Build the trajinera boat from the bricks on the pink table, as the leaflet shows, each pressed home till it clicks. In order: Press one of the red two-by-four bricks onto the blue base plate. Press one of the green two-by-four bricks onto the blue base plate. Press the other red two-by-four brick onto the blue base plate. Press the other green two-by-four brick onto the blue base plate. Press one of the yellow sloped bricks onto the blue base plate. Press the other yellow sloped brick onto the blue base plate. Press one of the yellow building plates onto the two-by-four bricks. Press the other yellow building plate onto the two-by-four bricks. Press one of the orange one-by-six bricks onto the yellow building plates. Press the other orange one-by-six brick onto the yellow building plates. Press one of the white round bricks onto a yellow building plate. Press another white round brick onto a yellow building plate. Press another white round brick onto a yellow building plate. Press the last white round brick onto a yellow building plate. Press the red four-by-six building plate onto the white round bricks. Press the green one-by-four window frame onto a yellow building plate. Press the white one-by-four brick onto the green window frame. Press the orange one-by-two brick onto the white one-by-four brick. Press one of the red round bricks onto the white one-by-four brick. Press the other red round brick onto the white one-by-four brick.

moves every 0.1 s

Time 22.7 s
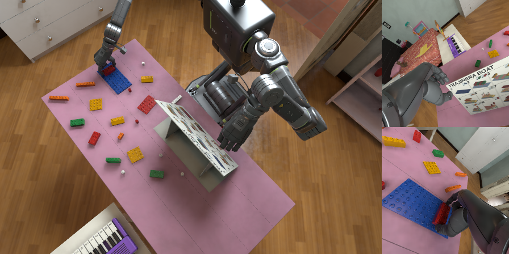C569 R396799453500600501426501433038t517511624i514582625m506545563r490543556l478542551e443727538 L537706325500600501566500575026t515474624i521433626m504433625r488432622l472430609e610711340

hold
R499501501500499500500
hold
R500501501
R501503501
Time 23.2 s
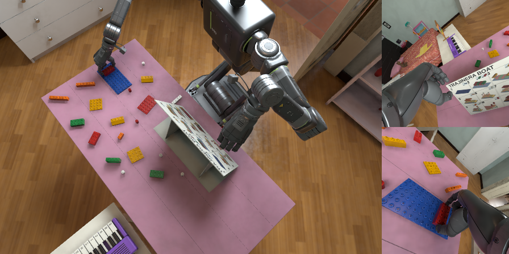C569 R396800452500600501427501432038t515510624i514582625m506545563r490543556l478542551e443727538 L537706325500600501566500575026t515474624i521433626m504433625r488432622l472430609e610711340

R501505501
R501508502
R501512503
R501513503
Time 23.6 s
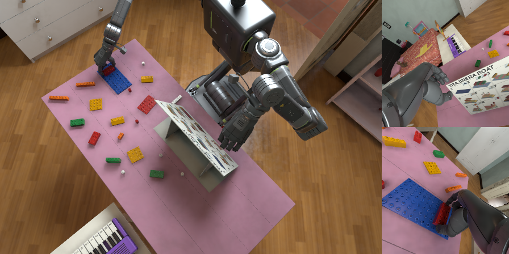C569 R396800452500600500427500432038t515510624i514582625m506545563r490543556l478542551e443728538 L537705325500600501566500575026t515474624i521433626m504433625r488432622l472430609e610710340

R500514503
R500513503503500497500
R500512503504500496500
hold
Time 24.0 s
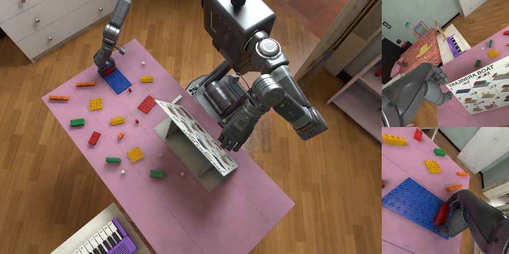C569 R396801452502600502427503432038t515510624i514581625m506545563r490543556l478542551e442728537 L537706325500600501566500575026t515474624i521433626m504433625r488432622l472430609e610711340

R501511503
R501506503500500500500
R502502503499500501500
R502501502499500501500
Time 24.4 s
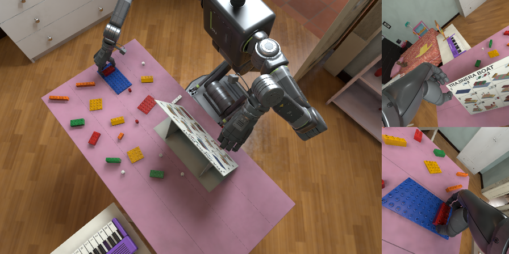C569 R396801452501600501427501432038t515510624i514582625m506545563r490543556l478542551e443728538 L537706325500600501566500575026t515474624i521433626m504433625r488432622l472430609e610711340

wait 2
R501501502t502527496i503475496
R501500502t501509500i501491500
Rt500499500i500501500
Rt500499500
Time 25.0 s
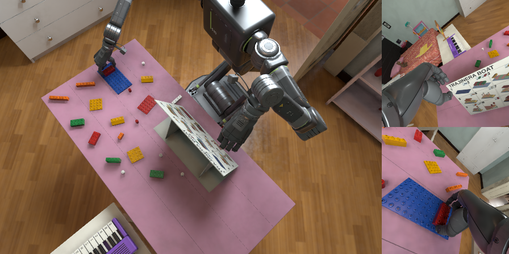C569 R396801453501600501427501432040t515508624i514583625m506545563r490543556l478542551e443728538 L537706325500600501566500575026t515474624i521433626m504433625r488432622l472430609e610711340

Rt500499500i500501500
Rt500498500i500501500
R500499501t500494500i500505500m500500502r500499501l500499501
Rt500491500i501511500m500499506r500499502
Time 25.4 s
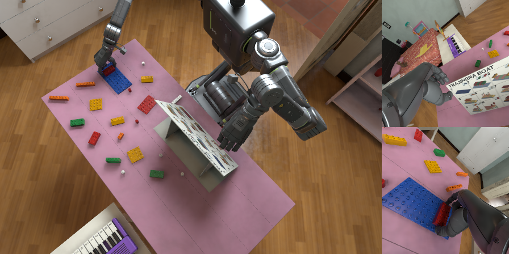C569 R396801453501600501427501432047t515504624i514588625m506545564r490543556l478541551e443728538 L537706325500600501566500575026t515474624i521433626m504433625r488432622l472430609e610711340

Rm500500506r500498506l501498505
Ri501505500m500500506r500499504l501499504
R500494500t500499500m500500505r500499507
R500487500m500499504l501499503e499492502
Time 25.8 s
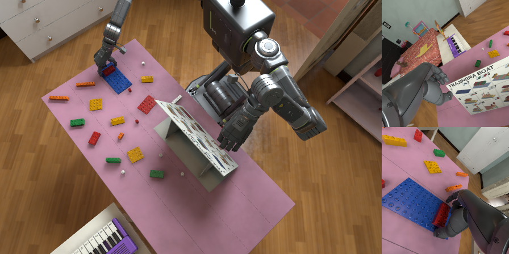C569 R396800453501600501427501432056t515498624i515595625m506544572r490541563l478540556e443728538 L537706325500600501566500575026t515474624i521433626m504433625r488432622l472430609e610711340

R499474502499501500500r500499503e500487505
R496464505499503500500m500500502r500500502l501499502e501484508
R487460513500508500500m500500501l500500502
R478463521500513500500r500500501
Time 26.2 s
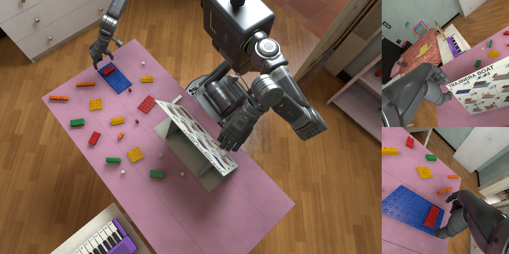C569 R393786456501600500422501437056t515498624i515595625m506543574r490541566l479538559e443722541 L537706325500600501566500575026t515474624i521433626m504433625r488432622l472430609e610711340

R472473528500516500500
R471484531500517501500
R475493529500516501500
R480498524500513500500
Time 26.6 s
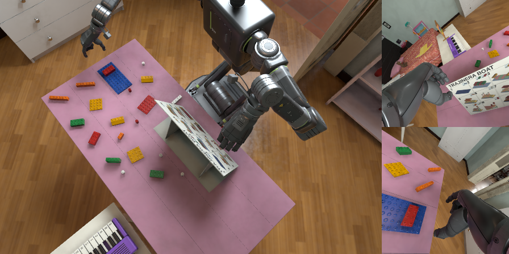C569 R382781467500600500410500456056t515498624i515595625m506543574r490540566l478539559e444720545 L537706325500600501566500575026t515474624i521433626m504433625r488432622l472430609e610711340

R487501517500509500500
R491502511500506500500
R496502506
hold
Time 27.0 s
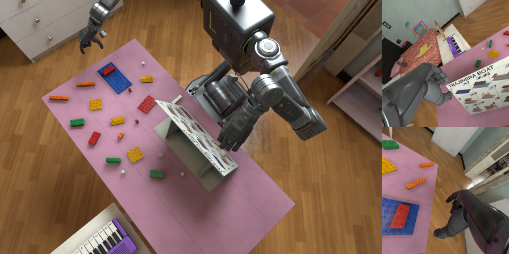C569 R379782471501600500407500463056t515498624i515595625m506543574r490540566l478539559e445720545 L537706325500600501566500575026t515474624i521433626m504433625r488432622l472430609e610711340

R500500501
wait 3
B500500502
B501501510
B502503522
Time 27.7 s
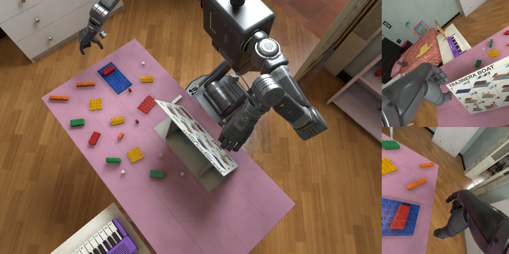C569 R378782469500600500408500462056t515498624i515595625m506543574r490540566l478539559e444720544 L538705325500600500566500576026t515474624i521433626m504433625r488432622l472430609e612711340

B504505535
B505507546
B506509556
B506510565
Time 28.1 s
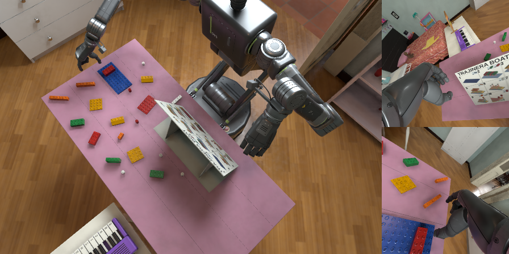C569 R380782441500600500414500449056t515498624i515595625m506543574r490540566l478539559e435720524 L558705320500600500555500584026t515474624i521433626m504433625r488432622l472430609e628711345

B507510570
B507511574
B508511575
B507511573
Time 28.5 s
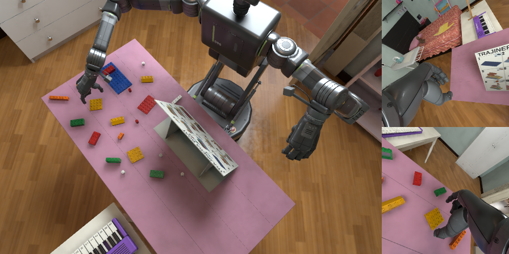C569 R391782396500600500427500432056t515498624i515595625m506543574r490540566l478539559e426720490 L591706318500600500535500594026t515474624i521433626m504433625r488432622l472430609e654711358

B507510569
B506509564
B506508557
B505507546
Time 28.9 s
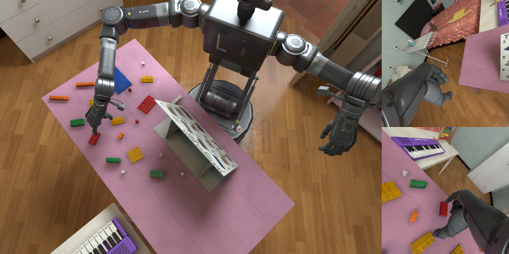C569 R408782360500600500442500419056t515498624i515595625m506543574r490540566l478539559e424720458 L620706322499600500516500599026t515474624i521433626m504433625r488432622l472430609e674711374

B504505535
B502503522
B501502510
hold
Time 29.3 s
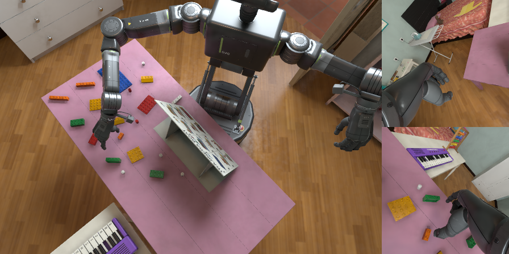C569 R417782347500600500448500414056t515498624i515595625m506543574r490540566l478539559e426720446 L631706325499600500508500600026t515474624i521433626m504433625r488432622l472430609e681711381

hold
hold
hold
hold
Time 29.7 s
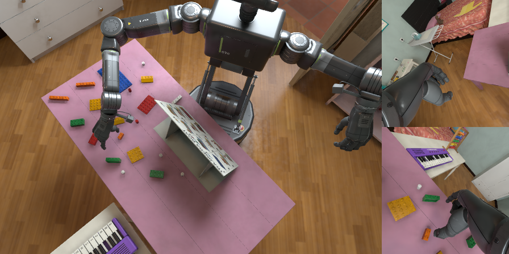C569 R417782347500600500448500415056t515498624i515595625m506543574r490540566l478539559e426720446 L631706325500600500508500600026t515474624i521433626m504433625r488432622l472430609e681711381

R495494502500502500500
R487491505500506500500
R472490510500512500500
R460494515500517500500
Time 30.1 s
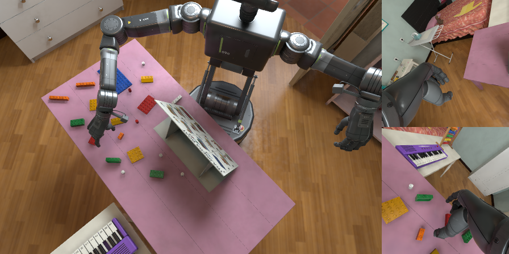C569 R409779350500600500439500421056t515498624i515595625m506543574r490540566l478539559e425720447 L631706325500600500508500600026t515474624i521433626m504433625r488432622l472430609e681711381

R451497519500521500500
R449499523500523500500
R449499526500524501500
R450500528500524501500e499497503
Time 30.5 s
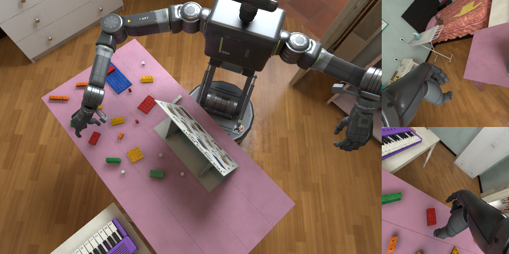C569 R389779359500600500417500444056t515498624i515595625m506543574r490540566l478539559e425720450 L631706325500600500509500600026t515474624i521433626m504433625r488432622l472430609e681711381

R452502531500523501500
R454504532500522501500
R458509532500522500500
R463514530500520500500
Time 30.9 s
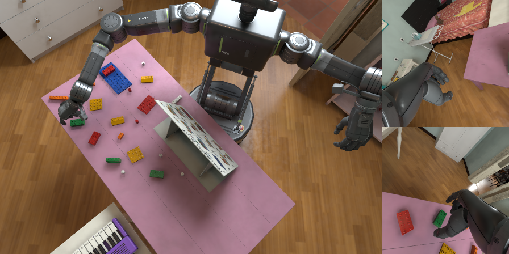C569 R371782371501600500404501471056t515498624i515595625m506543574r490540566l478539559e425720451 L631705325500600500508500600026t515474624i521433626m504433625r488432622l472430609e681711381

R474520522500514501500
R485523514500508501500
R494520506
R498513502
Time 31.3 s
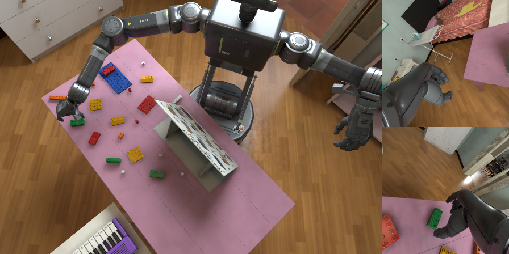C569 R365791376500600500402500482056t515498624i515595625m506543574r490540566l478539559e425723450 L631705325500600500508500600026t515474624i521433626m504433625r488432622l472430609e681711381

R501507501
R501502500
hold
hold
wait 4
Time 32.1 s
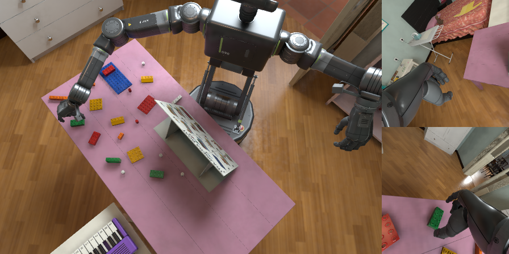C569 R365792376500600500402500481056t515498624i515595625m506543574r490540566l478539559e426724449 L631706325500600500508500600026t515474624i521433626m504433625r488432622l472430609e681711381

R502498500
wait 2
R500499501
hold
R500502502500501500500
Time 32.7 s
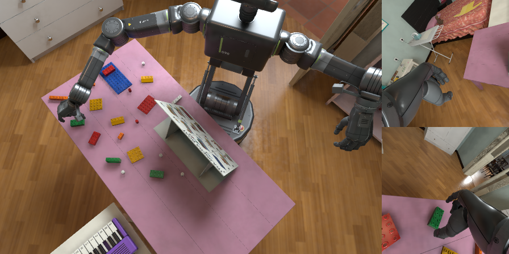C569 R366792376500600500402500481056t515498624i515595625m506543574r490540566l478539559e425724449 L631706325500600500508500600026t515474624i521433626m504433625r488432622l472430609e681711381

R501508502
R501514502500501500500
R501518502e501504494
R501517501
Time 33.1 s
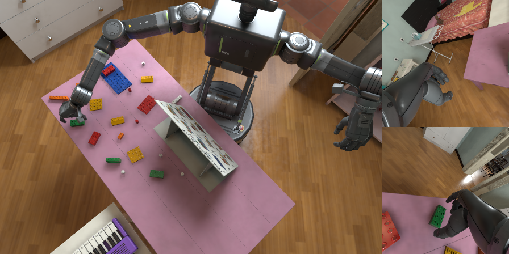C569 R366797376500600500402500483056t515498624i515595625m506543574r490540566l478539559e426726448 L631705325500600500509500600026t515474624i521433626m504433625r488432622l472430609e681711381

R501515501
R501511501
R500505501
R500501500
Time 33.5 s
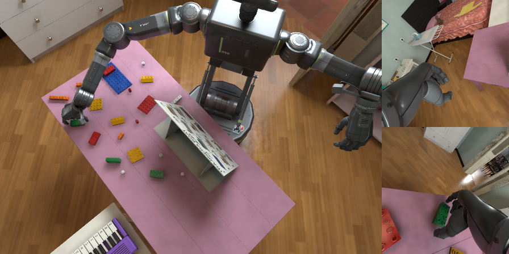C569 R366802377500600500402500483056t515498624i515595625m506543574r490540566l478539559e426727447 L631706325500600500508500600026t515474624i521433626m504433625r488432622l472430609e681711381

hold
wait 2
Rt500503500i500496500
Rt500505500i500494500
Rt500505500i500494500
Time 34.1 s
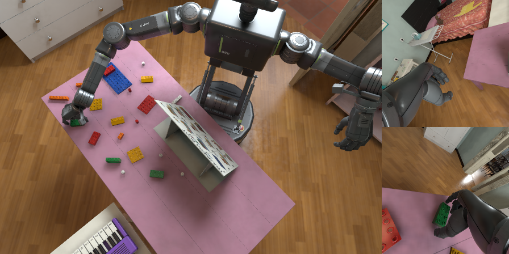C569 R366802376500600500402500483051t515501624i515592625m506543574r490540566l478539559e426727447 L631706325500600500508500600026t515474624i521433626m504433625r488432622l472430609e681711381

Rt500505500i500494500
Rt500505500i500494500
Rt500505500i500494500
Rt500505500i500494500
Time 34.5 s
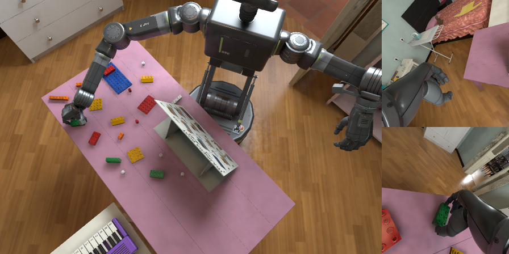C569 R366802376500600500402500483041t515507624i515584625m506543574r490540566l478539559e426727447 L631706325500600500508500600026t515474624i521433626m504433625r488432622l472430609e681711381

Rt499500500i500499500
Rt500512500i500488500m500500499r500500499l500501499
Rt502525498i502476497m500500497r500500497l501501498
R501497501t503535494i503467493l501501497
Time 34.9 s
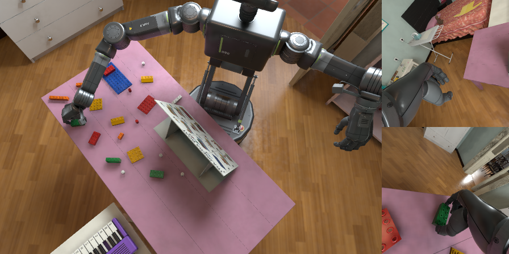C569 R366802377500600500402500483039t515509625i515582626m506544572r490540564l479539558e426727447 L631706325500600500508500600026t515474624i521433626m504433625r488432622l472430609e681711381

R501493501m500500497r500500497
R500486501t502535493i503466492m500500497r500500497l501500498
R500476500m500500497r500500497l500500498
R500471500m500500497r500500497l500500498
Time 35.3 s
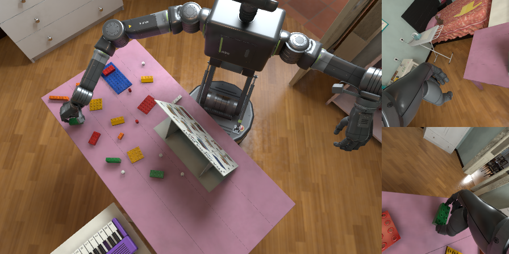C569 R366796376500600500402500483038t515510625i514582626m506544569r490540561l479540555e426725448 L631706325500600500508500600026t515474624i521433626m504433625r488432622l472430609e681711381

R500478501
Rt503534493m500500497r500501497l500501498
hold
Rm500500497r500501497l500501498
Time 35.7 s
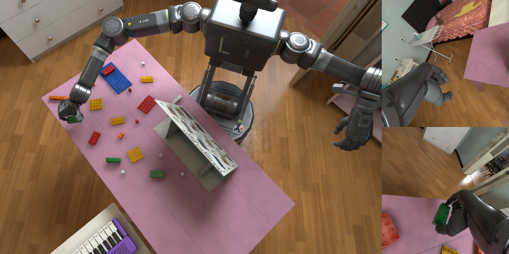C569 R366792377500600500402500483038t515510625i514582625m506544565r490541558l478541552e425724450 L631706325500600500509500600026t515474624i521433626m504433625r488432622l472430609e681711381

hold
R501495502
R501489505m500501499r500501499l500501499
R501483516500497500500
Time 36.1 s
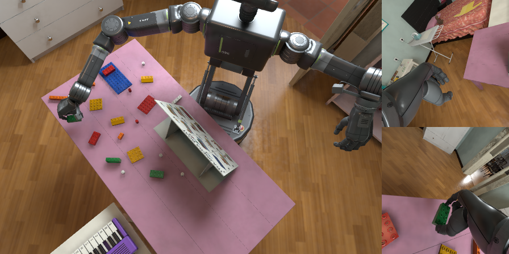C569 R366790378500600500402500482038t515510625i514582625m506544563r490542556l478542551e425723451 L631706325500600500508500600026t515474624i521433626m504433625r488432622l472430609e681711381

R502482531500494500500
R504486546500492500500
R507492553500490500500
R511496555500489500500
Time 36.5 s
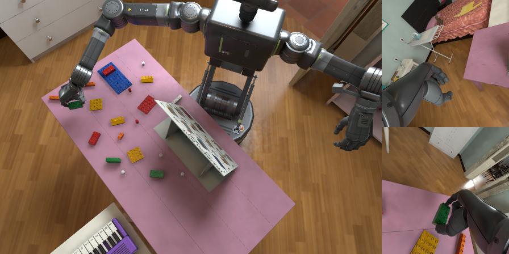C569 R368785396499600500404499471038t515510625i514582625m506545563r490542556l478542551e425719470 L631705326500600500509500600026t515474624i521433626m504433625r488432622l472430609e681711381

R515498555500488499500t501534493r499501500
R519499553500488499500
R523499552500489499500e519486556
R527499550500489499500
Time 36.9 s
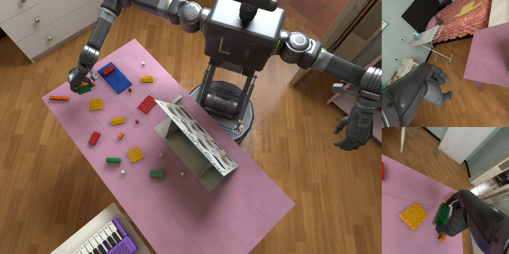C569 R376785417499600500410499456038t514510625i514582625m506545563r489543556l478542551e430713492 L631705326500600500508500600026t515474624i521433626m504433625r488432622l472430609e681711381

R530499548500488499500
R533500546500488500500
R535500543500488500500
R537501539500489499500
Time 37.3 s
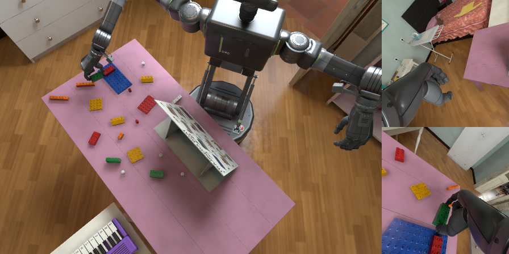C569 R389785435499600500418499442038t514510625i514582625m506545563r489543556l478542551e441706511 L631705326500600500508500600026t515474624i521433626m504433625r488432622l472430609e681711381

R538503535500489499500e530486531
R534508528500491499500e525491524
R526515519500493499500
R515517510500496499500
